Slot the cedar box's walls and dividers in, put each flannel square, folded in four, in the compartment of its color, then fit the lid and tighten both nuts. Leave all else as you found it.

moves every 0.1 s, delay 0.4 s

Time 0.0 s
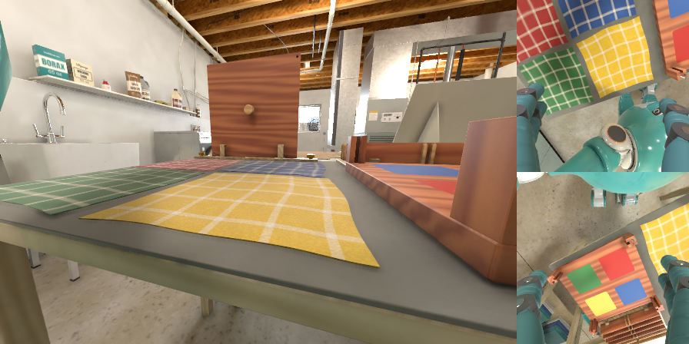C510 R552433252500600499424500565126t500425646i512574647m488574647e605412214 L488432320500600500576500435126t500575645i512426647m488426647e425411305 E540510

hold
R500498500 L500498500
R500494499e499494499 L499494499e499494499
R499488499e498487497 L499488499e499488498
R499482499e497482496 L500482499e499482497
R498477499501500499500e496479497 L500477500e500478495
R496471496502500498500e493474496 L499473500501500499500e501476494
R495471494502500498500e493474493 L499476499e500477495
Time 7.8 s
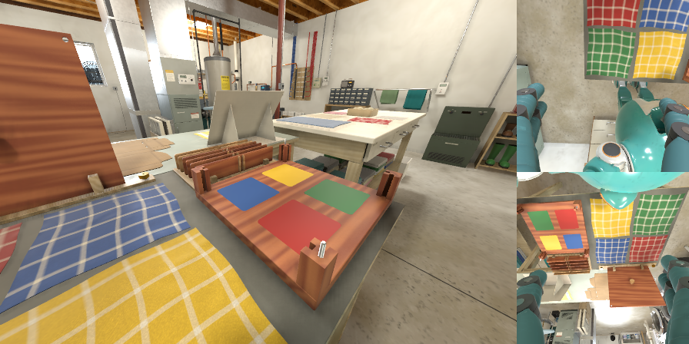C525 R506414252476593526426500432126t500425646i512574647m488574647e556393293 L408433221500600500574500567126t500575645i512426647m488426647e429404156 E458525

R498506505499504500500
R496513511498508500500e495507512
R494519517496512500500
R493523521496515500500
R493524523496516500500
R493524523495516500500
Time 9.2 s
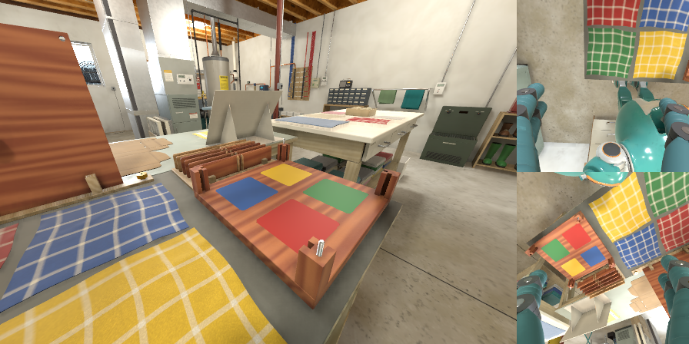C525 R498438274489597521402494480126t500425646i512574647m488574647e558404309 L408433221500600500573500568126t500575645i512426647m488426647e429404155 E458525

R494524523496516500500e503511510
R495524522496516500500
R494524521496516501500
R493527521495516500500
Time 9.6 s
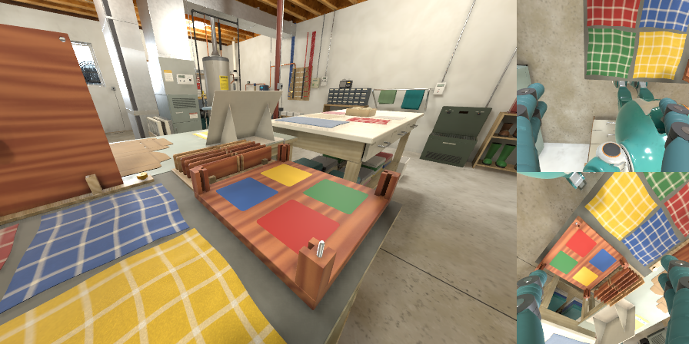C525 R495449284494599516400493506126t500425646i512574647m488574647e560409313 L409433221500600500573500568126t500575645i512426647m488426647e429404155 E458525

R493525522496516500500
R493525523496516500500
R494525522496516500500
R494524521496516501500
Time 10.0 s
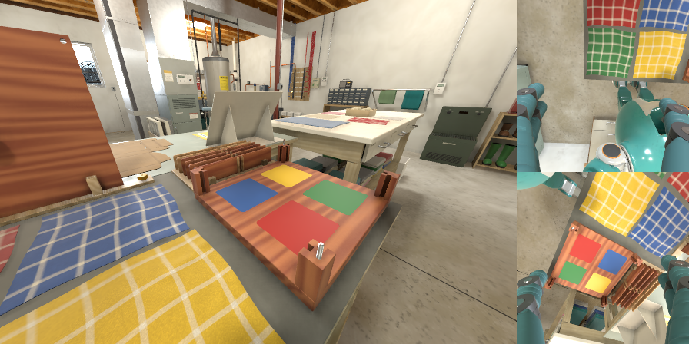C525 R492461293498599510405495530126t500425646i512574647m488574647e560415318 L408434221500600500573500568126t500575645i512426647m488426647e430404155 E458525

R494521520496514501500
R494518518497512500500
R495515514498510500500
R497511510498507500500
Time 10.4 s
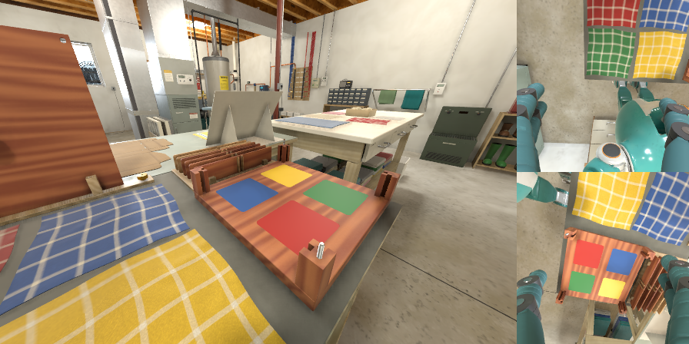C525 R489472302499600504415497553126t500425646i512574647m488574647e561421322 L409434221500600500573500568126t500575645i512426647m488426647e430404155 E458525

R499505505
R499502501500501500500
R500500500
R500500500
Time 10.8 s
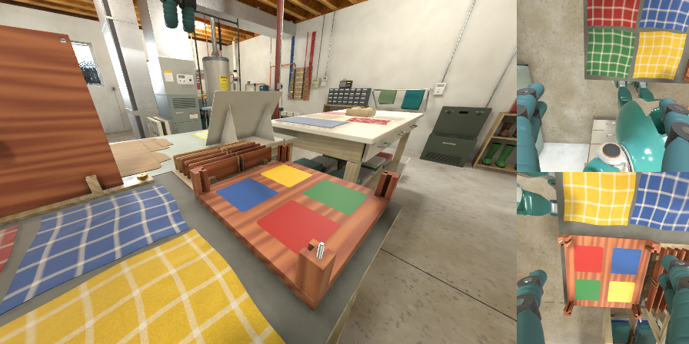C525 R487479309500600499424500565126t500425646i512574647m488574647e560425324 L408434221500600500573500568126t500575645i512426647m488426647e430404155 E458525

R500500501500501501500
R499501505500504501500
R499503510500508500500
R499505515500512500500
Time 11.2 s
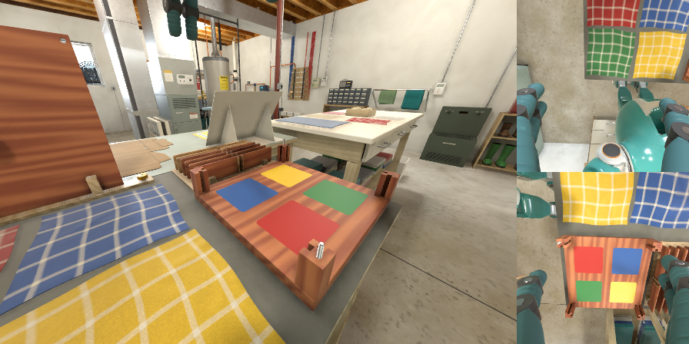C525 R487479309500600499425501566126t500425646i512574647m488574647e560425324 L408434221500600500573500568126t500575645i512426647m488426647e430404155 E458525

R498506519500515500500
R498507522500517500500
R498507522500517500500
R499507522500517500500e499501501
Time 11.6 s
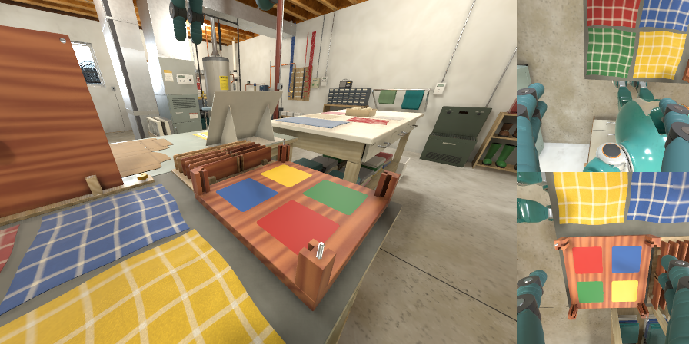C525 R487481313499600499433500574126t500425646i512574647m488574647e560426325 L408434221500600500573500568126t500575645i512426647m488426647e430404155 E458525

R499508522500517500500e499500500
R498508522500517500500
R498504521501517500500
R499509522500517499500
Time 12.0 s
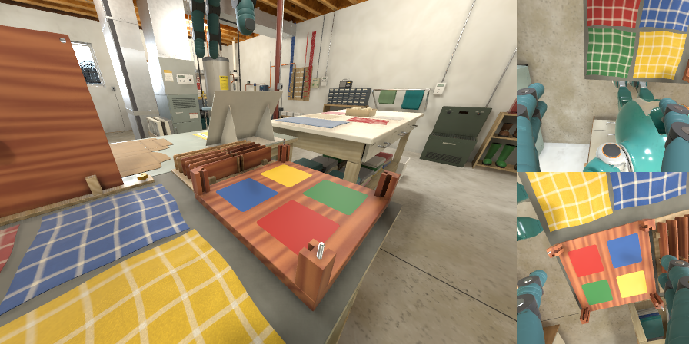C525 R486484323499600499454501589126t500425646i512574647m488574647e560427325 L409434221500600500573500568126t500575645i512426647m488426647e430404155 E458525

R498507522501517500500
R498507521501517500500
R499507521500517500500
R499507521500517500500
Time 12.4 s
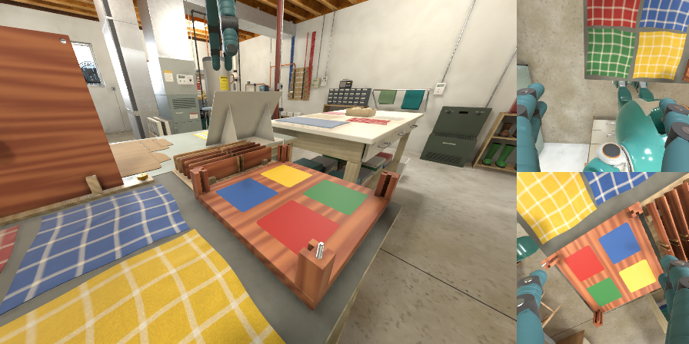C525 R485487332500600499480501598126t500425646i512574647m488574647e559429326 L408434221500600500573500568126t500575645i512426647m488426647e430404155 E458525

R498507521501516500500
R498507521501516501500
R499507522500517501500
R499507522500517500500e492501501
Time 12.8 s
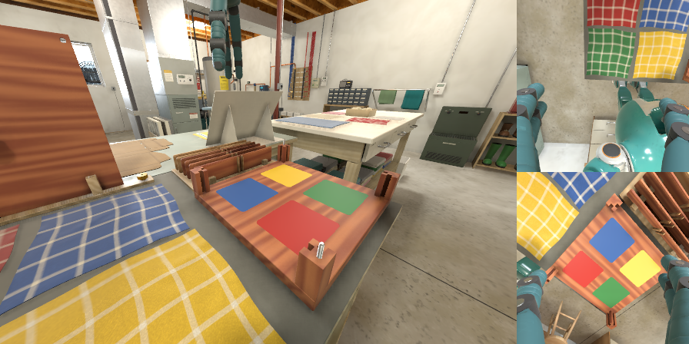C525 R484490342500600499506501600126t500425646i512574647m488574647e557431327 L409434221500600500573500568126t500575645i512426647m488426647e430404155 E458525

R499507522500517500500
R499507522501517500500
R499506522501517500500
R499507522500517500500
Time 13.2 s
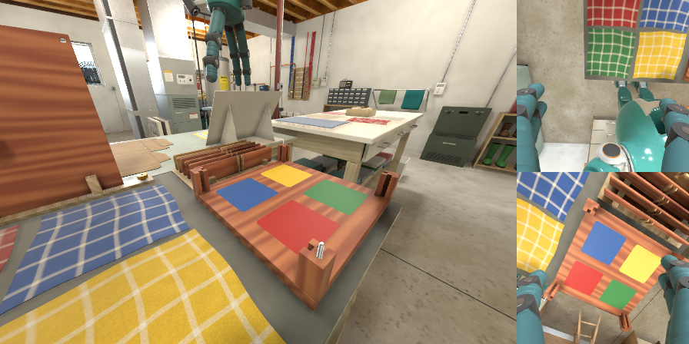C525 R483493351499600499531501595126t500425646i512574647m488574647e554432328 L409434221500600500573500568126t500575645i512426647m488426647e430404155 E458525

R499508521500516500500
R499507518501515500500
R498505515501513500500
R498504512500510500500
